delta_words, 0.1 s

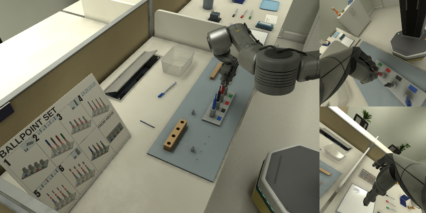R 478 447 1379, 0 100 0, -89 0 46, 104, tips 9 -10 133, 25 112 135, 7 113 135, -11 113 131. L 283 729 929, -13 99 -9, -76 -16 -63, 4, tips 17 -40 134, 25 -61 135, 7 -59 135, -11 -47 60. Base. Camera 865, 0 69 73, 100 -1 0

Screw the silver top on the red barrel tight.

R right 0 L right 0 tipnear 1 cw 30 tipright 1 close 4t500491497i499506498m500505498r500500500 B500500500
